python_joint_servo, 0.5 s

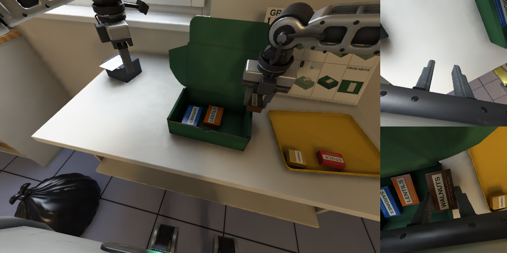R joints 104 30 -107 95 -87 77 -110, 492 -119 116, 14 -3 -99, -12 -99 1, 40. L joints 97 44 -87 78 94 -99 -18, 520 273 181, 0 0 -100, -80 -60 0, 34. Torso joints 359. Base. Camera 115 13 427, 63 11 -77, 17 -99 0
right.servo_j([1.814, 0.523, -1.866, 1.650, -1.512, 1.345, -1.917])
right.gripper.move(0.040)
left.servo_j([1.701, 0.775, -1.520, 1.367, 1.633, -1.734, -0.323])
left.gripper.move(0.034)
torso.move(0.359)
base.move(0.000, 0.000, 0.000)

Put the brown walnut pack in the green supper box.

right.servo_j([1.787, 0.380, -1.857, 1.581, -1.574, 1.314, -1.811])
right.gripper.move(0.031)
left.servo_j([1.701, 0.776, -1.520, 1.367, 1.634, -1.733, -0.324])
